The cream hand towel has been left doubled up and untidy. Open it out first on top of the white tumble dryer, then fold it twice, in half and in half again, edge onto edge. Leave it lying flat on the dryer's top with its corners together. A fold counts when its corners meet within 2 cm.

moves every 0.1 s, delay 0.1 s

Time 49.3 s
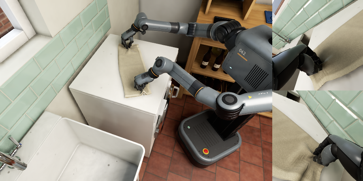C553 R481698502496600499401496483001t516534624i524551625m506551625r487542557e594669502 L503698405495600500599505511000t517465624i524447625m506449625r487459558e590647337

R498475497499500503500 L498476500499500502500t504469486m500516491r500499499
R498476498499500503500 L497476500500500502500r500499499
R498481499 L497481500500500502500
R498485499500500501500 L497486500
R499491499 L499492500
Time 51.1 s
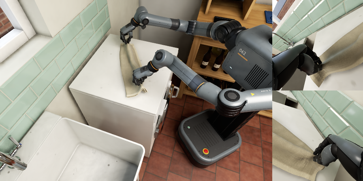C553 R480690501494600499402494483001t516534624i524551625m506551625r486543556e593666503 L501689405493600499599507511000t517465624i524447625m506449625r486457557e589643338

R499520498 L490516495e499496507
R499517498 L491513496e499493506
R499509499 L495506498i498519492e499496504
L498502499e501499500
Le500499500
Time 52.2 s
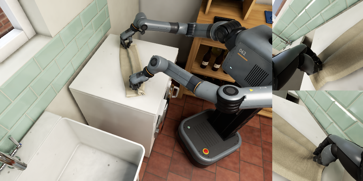C553 R479698500495600499402495483000t516534624i524551625m506551625r486543556e593669502 L497696402495600499599505511000t517465624i524449625m506450625r486457557e589641341

Lt500511500i502481500m500481500r500500507
Lt500513500i502480499m500482500r500500506
Li501491497r500501504
Lt500504500i501495499m500497500
R500501500
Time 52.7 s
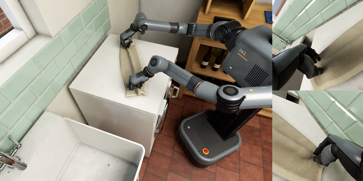C553 R479698500495600499402495483000t516534624i524551625m506551625r486543556e593669502 L497696402495600499599505511029t517476624i526431625m506430625r487459566e589641341

Lt500499500m500501500
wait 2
L500494500e499493499
L501488500e499484496
L506485498500499502500e499484488
Re500497502 L512486497500498503500
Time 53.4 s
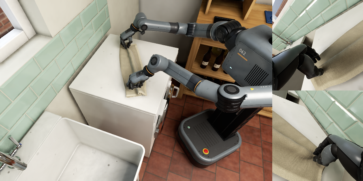C553 R479699500495600499402495483000t516534624i524551625m506551625r486543556e593669502 L497693402494600499599506511030t517476624i526430625m506430625r487460567e588636339

L518491496500498503500
L521496495500497504500
L519500495499497504500
L515500497499498503500
L508500499
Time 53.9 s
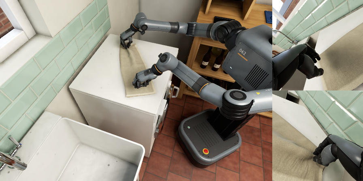C553 R479699500495600499402495483000t516534624i524551625m506551625r486543556e593668502 L506689400487599498598513516030t517476624i526430625m506430625r487460567e589635330

L503500500
hold
hold
hold
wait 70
R500493500
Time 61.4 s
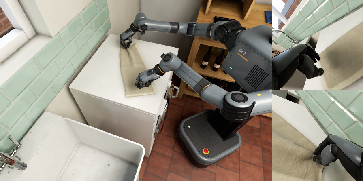C553 R479699500495600499402495483000t516534624i524551625m506551625r486543556e593668502 L508689400487599498598514516030t517476624i526430625m506430625r487460567e589635329

R500484500
R500474499
R500469499
R501473499
R501479499
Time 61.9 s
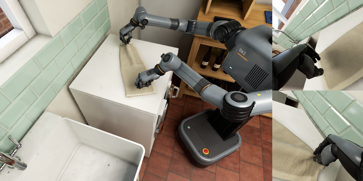C553 R479687500495600499402494483000t516534624i524551625m506551625r486543556e592665503 L508689400487599498598514516030t517476624i526430625m506430625r487460567e589635329

R500489500
hold
R500499500
hold
hold
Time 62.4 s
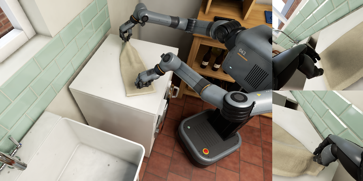C553 R479683500495600499402495483000t516534624i524551625m506551625r486543556e591663504 L508690400487599498598514516030t517476624i526430625m506430625r487460567e589635329

hold
R500500500
hold
Rt498498499
hold
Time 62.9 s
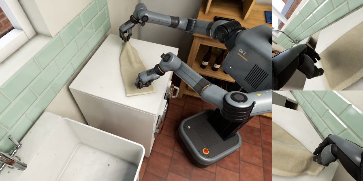C553 R479683500495600499402495483001t516532624i524550625m506549624r486543556e591663504 L508690400487599498598514516030t517476624i526430625m506430625r487460567e589635329

hold
Rt499506499i499490495
hold
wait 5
Ri500505502m500506501
hold
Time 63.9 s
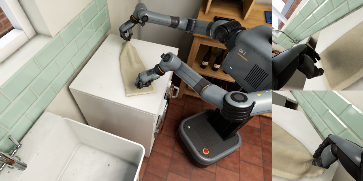C553 R479683500495600499402495483000t513523625i523539620m506540619r486543556e591663504 L508690400487599498598514516030t517476624i526430625m506430625r487460567e589635329

Ri500505502m500507501
Ri500506502m500506502
Ri500506501
Ri500506501
Ri501506501
